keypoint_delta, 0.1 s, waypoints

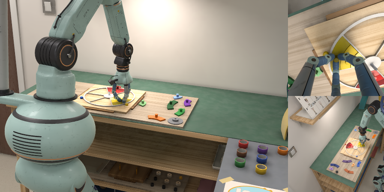R -90 692 1726, 0 100 0, -42 0 91, 10, tips 0 -12 146, 12 7 146, -11 6 146. Base. Camera 734, 1 36 93, 100 -2 0

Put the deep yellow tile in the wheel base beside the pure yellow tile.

R500502500503500493497500506t500495500i503502500m497502500 B499500500
